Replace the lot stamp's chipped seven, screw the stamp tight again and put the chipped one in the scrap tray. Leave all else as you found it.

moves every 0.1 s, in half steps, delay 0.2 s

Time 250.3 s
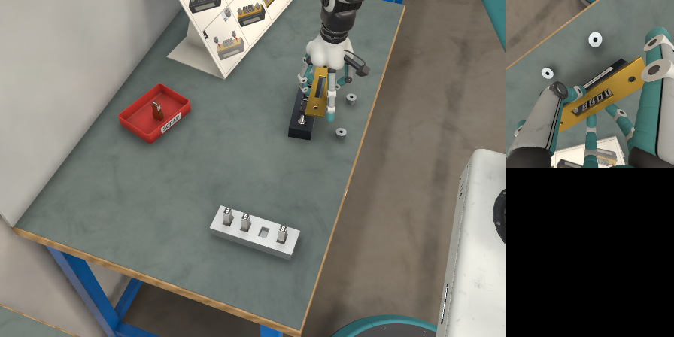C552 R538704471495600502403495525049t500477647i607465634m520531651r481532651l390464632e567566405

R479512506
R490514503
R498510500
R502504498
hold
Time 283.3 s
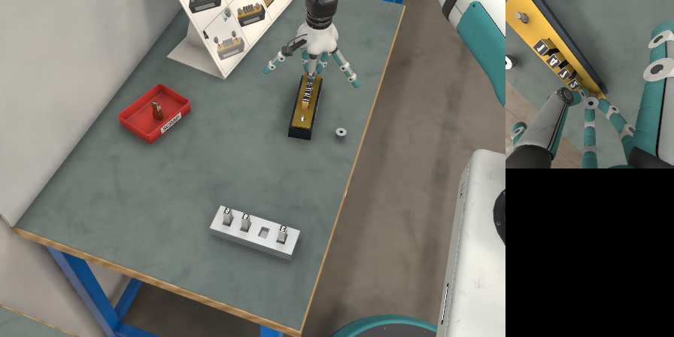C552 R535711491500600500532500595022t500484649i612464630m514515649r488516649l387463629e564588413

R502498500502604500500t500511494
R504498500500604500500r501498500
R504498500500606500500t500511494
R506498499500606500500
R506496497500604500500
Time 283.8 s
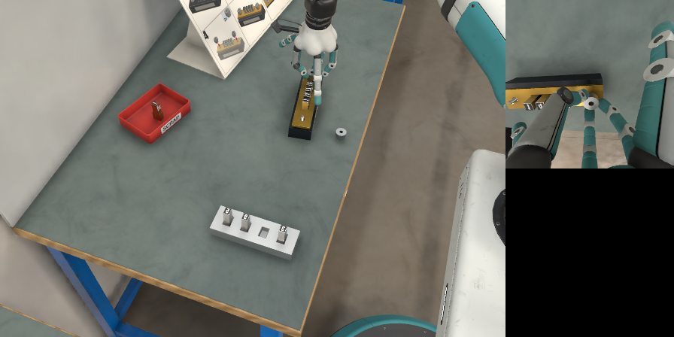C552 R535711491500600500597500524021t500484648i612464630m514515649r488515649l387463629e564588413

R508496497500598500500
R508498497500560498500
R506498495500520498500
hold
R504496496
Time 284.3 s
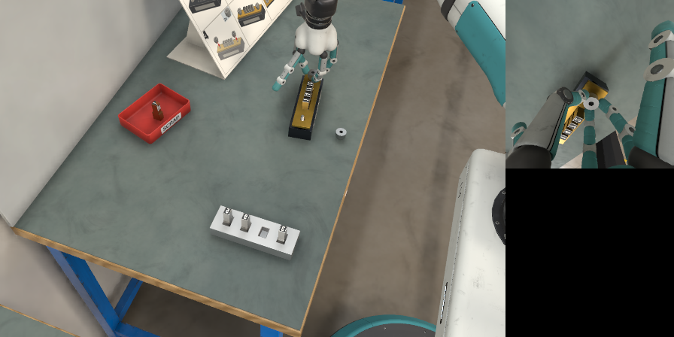C552 R535711491500600500582500442021t500485648i612464630m514515649r488515650l387463629e564588413

Rt500503499m498498499
Rt500501500m499499500r500499500
R504496496500492500500t500500499m500501500r500501500
R504496496500456500500t500500499m500501500
R502494498500416500500t500500499m501501500r499502500
R500492498500398500500m501502500
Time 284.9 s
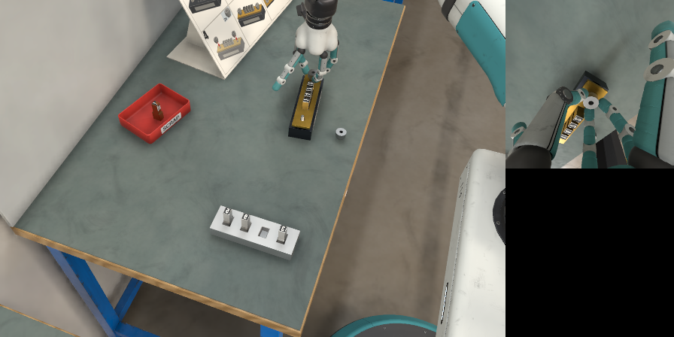C552 R536711491500600500584500446023t500482648i612464630m514516650r488515650l387463629e564588413

R500492498500394500500t500499499m502503500r498503500
R502494498500394500500t500495499m502504499r497504499
R502494498500396502500t500494499m501504498r497504498
R502496498500396502500m499501498r499502498
R502498498500396500500r500500498
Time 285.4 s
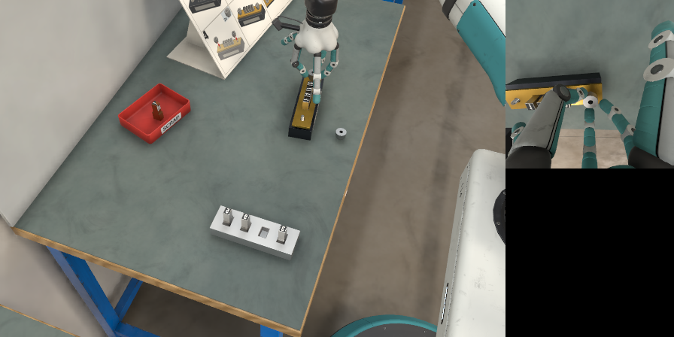C552 R535710491500600500592500539030t500479647i612464630m516519649r486519649l387463629e564587413

R500498498500396500500m498499499r501499499
R500498498500396500500r501499499
R502498498500394500500
R502498498500394500500
R502496498500396500500
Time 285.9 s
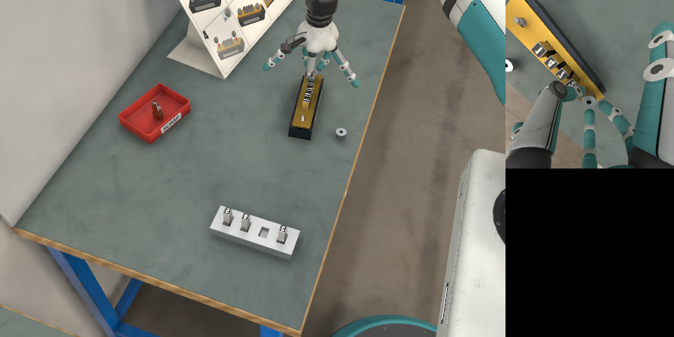C552 R535710491500600500517500599032t500476647i612464630m514519647r486519647l387463629e564587413

R500498498500396500500
R500498498500396500500
R502498498500396500500
R502496498500396500500
R500496498500396500500
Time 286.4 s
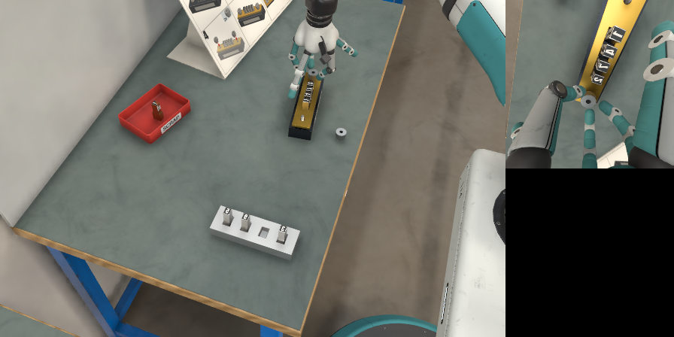C552 R535710491500600500426500567032t500476647i612464630m514519647r486519647l387463629e564588413

R500496498500396500500
R500498498500396502500
R500498498500396502500
R502500496502396500500
R502500496502394500500
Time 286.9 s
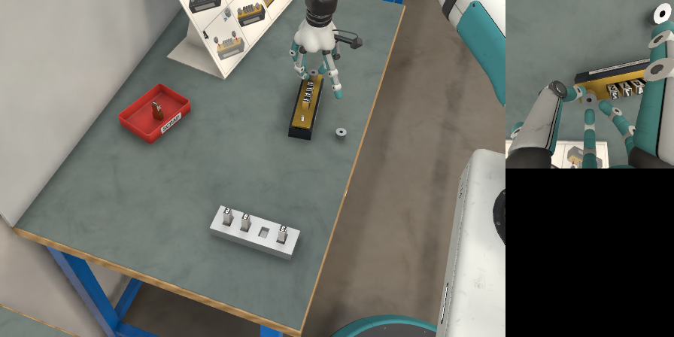C552 R535710491500600499403499474032t500476647i612464630m514519647r486519647l387463629e564588413

R500500498500394500500
R500502498500396500500
R502502498500404500500
R502500498500440500500
hold
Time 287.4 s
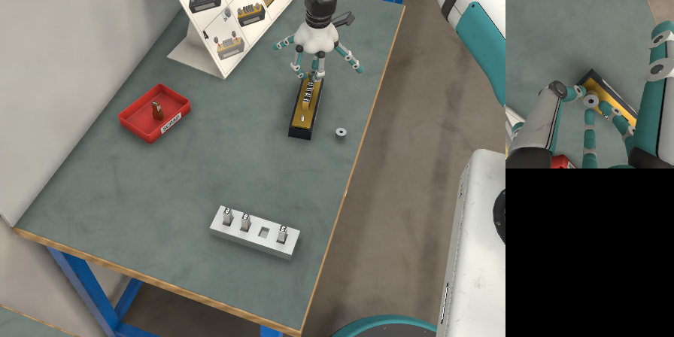C552 R535710491500600500469500405031t500476647i612464630m514519647r486519647l387463629e564589413

hold
R502498496
Rt500504500m498498500r502498500
hold
hold
Rt500504500m499498500r502498500
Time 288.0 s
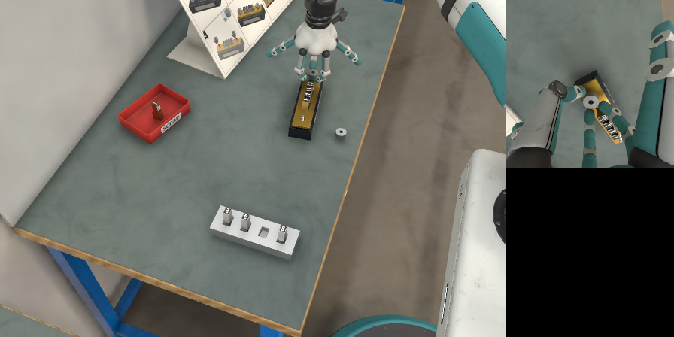C552 R535711491500600500486500401031t500477647i612464630m514519647r486519647l387463629e564589413

Rt500504500m499498500r501498500
Rt500504500m499498500r501498500
Rt500504500m499497500r501498500
Rt500505499r502498500
Rt500505499r502498500
Rt500505499m500497500
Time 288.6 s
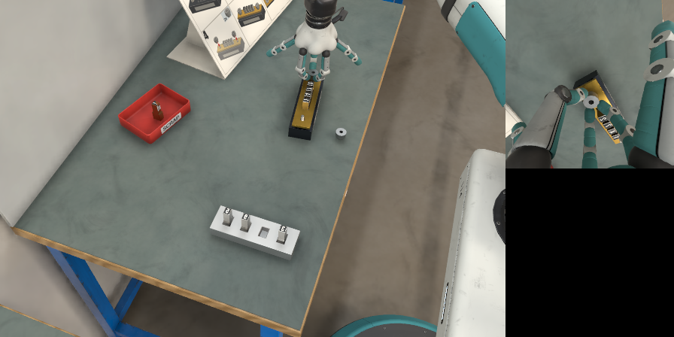C552 R535711491500600500486500401022t500482648i612464630m512517648r489515647l387463629e564589413

Rr501498500
Rt500505499r501497500
hold
R502500496500506500500
R502500496500544500500
R502500496500584500500
R502500496500602500500
R504500496500606500500
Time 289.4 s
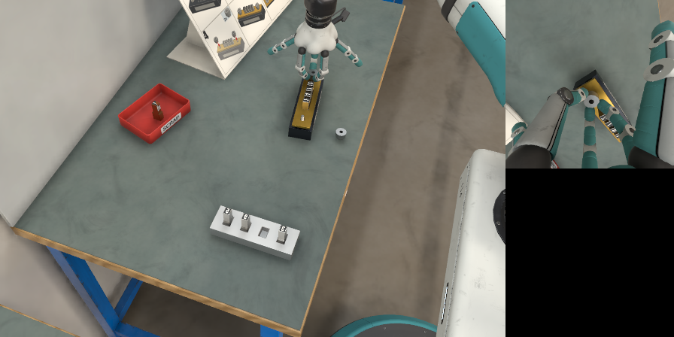C552 R535710491500600500472500404021t500482650i612464630m513516649r490514648l387463629e564589413

R503500494500606500500
R501500494500606500500t500509495
R501500494500606500500t500511494m500497500
R499500494500606500500t500512494
R497500492500606502500r502498499
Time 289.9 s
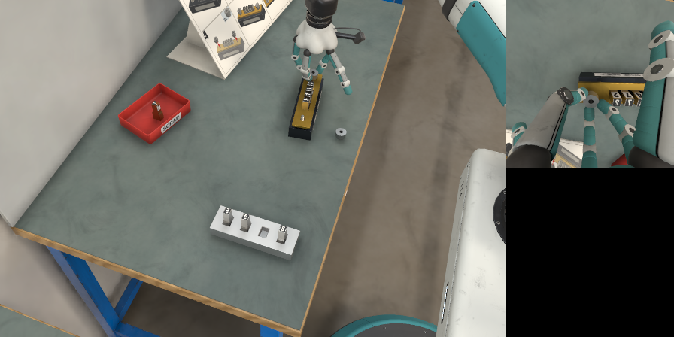C552 R536710492500600500405500470021t500482650i612464630m512516648r489514648l387463629e564588413

R497500492500606502500t500511494
R497500494498606500500t500509496
R495500494498606500500
R496500496500606502500
R496500496500606502500
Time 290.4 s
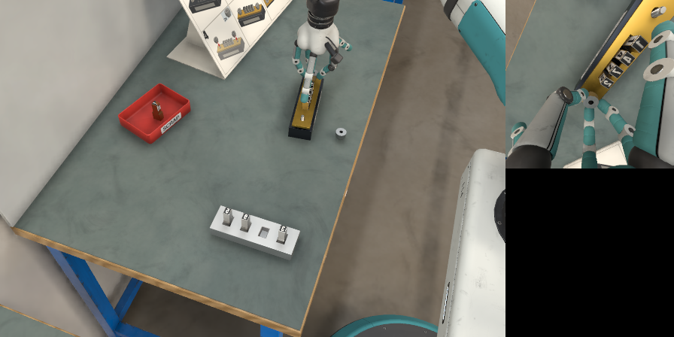C552 R536711491500600500423500564021t500483649i612464630m513517649r488514649l387463629e565588413

R496498498500606500500
R496498498500606500500
R498498500502606500500
R498498500502606500500
R498498500502606502500r504496498
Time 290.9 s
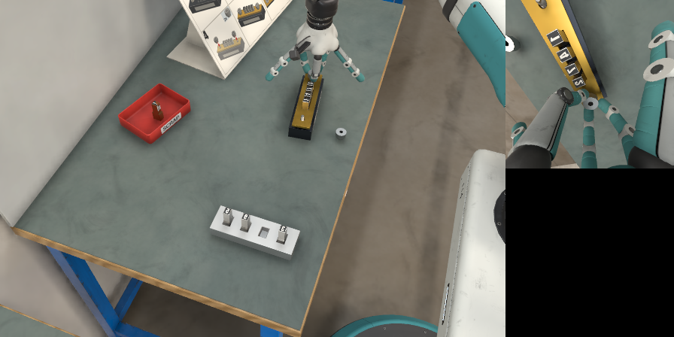C552 R536711490501600499513501599022t500484648i612464630m514516650r487515649l387463629e564588413

R500498500502606502500
R500498500500606500500
R500498500500606500500
R502498500502604500500
R502498498502604500500
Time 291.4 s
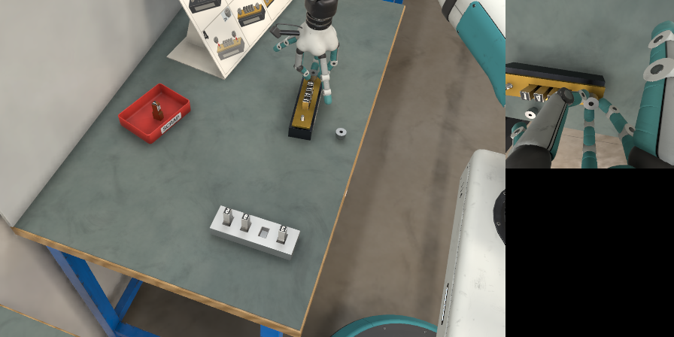C552 R535711491500600499590500543022t500485648i612464630m515516650r488516649l387463629e564588413

R504498498500604500500
R504498498500598500500
R504498498500560500500
R504498496500520500500
hold
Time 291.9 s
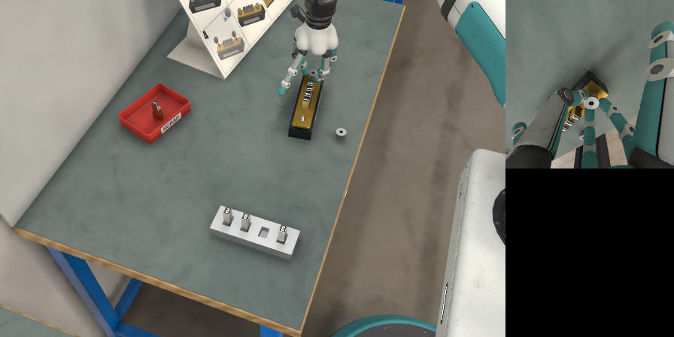C552 R535711491500600499586500449022t500484648i612464630m515515650r488515649l387463629e564589413

hold
Rt500506497m498498499r502497498
R504498496500492500500t500502499m499499499r501499499
R504496496500454500500t500499500m500501500r500501500
R504494496500416500500r500501500
R504494496500398500500m501501500r499501500
